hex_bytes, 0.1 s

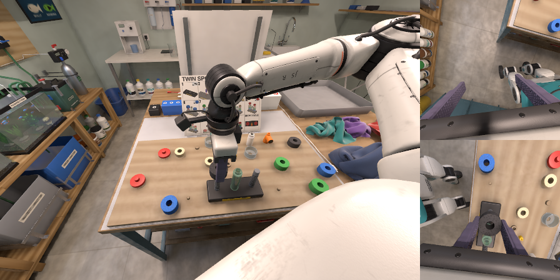R 26 367 251, 0 100 0, -10 0 100, 53. L -371 246 -102, 0 100 0, 88 0 48, 128. Base. Head -29 44. Camera 1376, 0 70 72, 100 0 0

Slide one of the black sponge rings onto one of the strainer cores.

8037F683F800800800AA3800800800800800800000800800800800800
